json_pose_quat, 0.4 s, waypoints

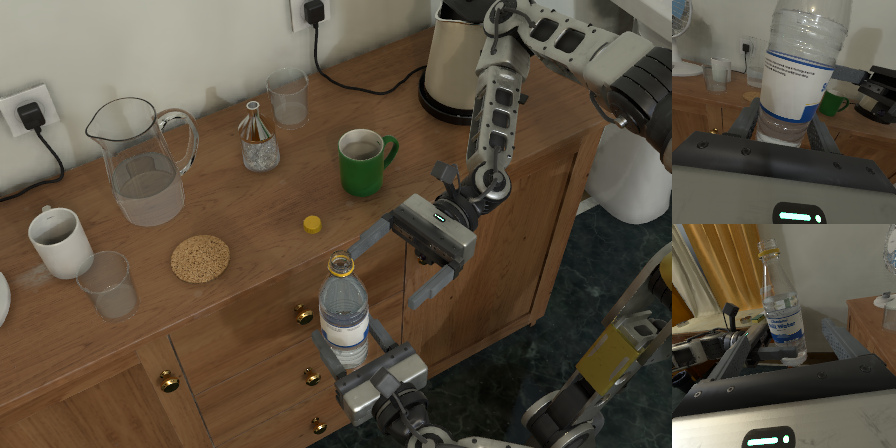R 425 -260 193, 97 26 0, 26 -97 1, 100. L 500 -248 137, 3 -100 0, -100 -3 0, 60. Camera 737 229 1008, -28 -57 -77, -87 49 -4
{"right": {"position": [0.425, -0.260, 0.193], "rotation": [0.091, -0.701, -0.095, -0.701], "gripper": 0.100}, "left": {"position": [0.500, -0.248, 0.137], "rotation": [0.492, 0.507, -0.494, 0.507], "gripper": 0.060}}

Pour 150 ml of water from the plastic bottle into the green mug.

{"right": {"position": [0.478, -0.247, 0.192], "rotation": [0.090, -0.700, -0.095, -0.702], "gripper": 0.094}, "left": {"rotation": [0.493, 0.507, -0.493, 0.507], "gripper": 0.054}}
